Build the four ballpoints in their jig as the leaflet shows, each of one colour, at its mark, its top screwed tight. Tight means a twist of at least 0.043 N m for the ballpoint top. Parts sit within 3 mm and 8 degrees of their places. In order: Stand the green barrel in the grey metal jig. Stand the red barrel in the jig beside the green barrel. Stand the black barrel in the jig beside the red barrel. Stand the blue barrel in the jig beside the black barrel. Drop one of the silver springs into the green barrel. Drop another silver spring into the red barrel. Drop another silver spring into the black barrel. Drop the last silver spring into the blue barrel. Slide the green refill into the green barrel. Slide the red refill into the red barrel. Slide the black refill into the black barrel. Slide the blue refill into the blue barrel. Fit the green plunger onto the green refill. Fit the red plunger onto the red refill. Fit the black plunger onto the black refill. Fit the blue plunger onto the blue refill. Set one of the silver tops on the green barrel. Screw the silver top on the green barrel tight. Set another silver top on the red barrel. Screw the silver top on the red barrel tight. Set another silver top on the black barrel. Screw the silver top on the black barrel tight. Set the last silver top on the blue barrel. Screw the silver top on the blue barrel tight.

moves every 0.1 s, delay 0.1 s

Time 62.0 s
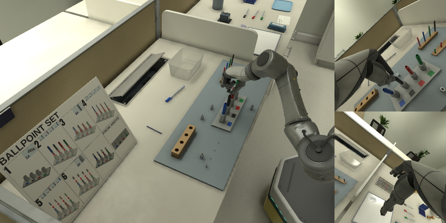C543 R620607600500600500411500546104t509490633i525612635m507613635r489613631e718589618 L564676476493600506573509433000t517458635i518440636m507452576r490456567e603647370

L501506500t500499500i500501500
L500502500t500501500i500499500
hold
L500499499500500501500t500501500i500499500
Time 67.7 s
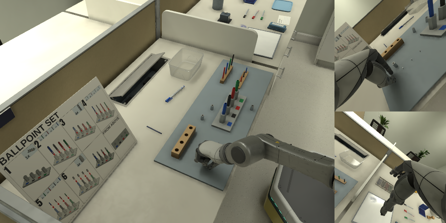C543 R620607600500600500411500546104t509490633i525612635m507613635r489613631e718589618 L536703408493600506573510432002t516463635i517436636m507453579r490456570e624625337

L501499501r500500501
L502499501
L502498501500499500500t500497500i500504500
L502498501t501495500i501506500
L502499501t501495500i501506500
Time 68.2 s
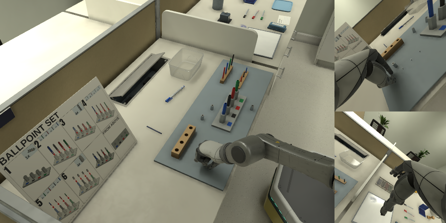C543 R620607600500600500411500546104t509490633i525612635m507613635r489613631e718589618 L536703408493600506573509433001t516462635i517437636m507453580r489456571e624625337

Lt501495500i501506500
Lt500498499i500503499
Lt500499499m500500499r500500499
hold
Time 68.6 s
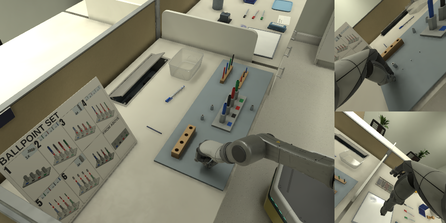C543 R620607600500600500411500546104t509490633i525612635m507613635r489613631e718589618 L537703408493600506574509433000t517459635i518442636m507453580r489456571e624626337

L501496500t500496498i500500499m500500498r500500498
L501488499t501495498i500500499m500500498r500500498
L501477500m500500497r500500498
L501464501t500494500i500502500r500500498
